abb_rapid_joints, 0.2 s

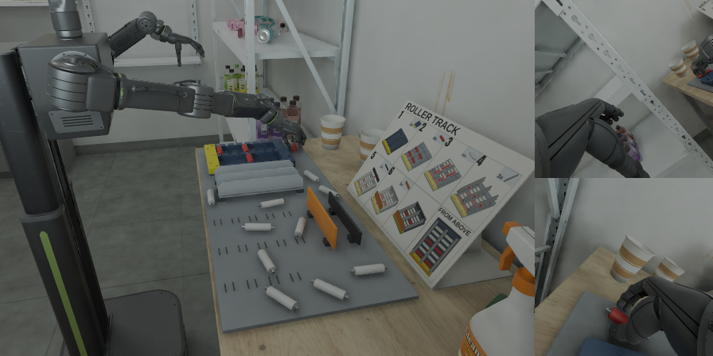R joints 74 -17 -101 24 41 -50 88, 700 80 26, 21 11 -97, 93 -31 17, 26, tips 13 20 105, 20 58 106, 6 58 105, -9 34 55, -18 33 50. L joints 133 116 -104 131 77 -68 16, 389 441 280, 31 0 -95, -95 0 -31, 81, tips 13 10 103, 18 -89 104, 3 -90 105, -11 -90 102, -24 -88 86. Torso joints 788. Base. Camera 252 -1100 541, 25 85 -46, 96 -28 0
T_ROB_R: MoveAbsJ [73.8,-17.4,-101.0,23.8,40.9,-50.0,88.2], vmax, fine, tool0;
T_ROB_R: g_MoveTo 25.7;
T_ROB_R: Set_thumb [13.2,20.0,104.7];
T_ROB_R: Set_index [20.3,58.3,105.5];
T_ROB_R: Set_middle [5.6,58.3,105.2];
T_ROB_R: Set_ring [-8.6,34.0,55.3];
T_ROB_R: Set_little [-18.3,32.7,50.2];
T_ROB_L: MoveAbsJ [133.1,116.2,-103.7,130.6,77.4,-68.1,16.1], vmax, fine, tool0;
T_ROB_L: g_MoveTo 80.6;
T_ROB_L: Set_thumb [12.7,10.3,103.3];
T_ROB_L: Set_index [17.7,-89.0,104.3];
T_ROB_L: Set_middle [3.3,-89.5,105.2];
T_ROB_L: Set_ring [-10.6,-90.1,102.1];
T_ROB_L: Set_little [-23.7,-87.9,85.7];
Set_torso [787.5];
Set_base [0.0,0.0,0.0];

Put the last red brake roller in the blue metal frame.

T_ROB_R: MoveAbsJ [73.4,-18.4,-100.8,21.5,41.1,-49.1,87.4], vmax, fine, tool0;
T_ROB_R: g_MoveTo 18.6;
T_ROB_R: Set_thumb [12.2,24.0,104.7];
T_ROB_R: Set_index [20.3,53.4,105.5];
T_ROB_R: Set_middle [5.6,54.3,105.2];
T_ROB_R: Set_little [-18.1,32.7,50.3];
T_ROB_L: MoveAbsJ [133.1,116.1,-103.8,130.5,77.4,-68.0,16.2], vmax, fine, tool0;
T_ROB_L: Set_thumb [12.6,10.3,103.3];
Set_base [0.0,-0.1,0.0];
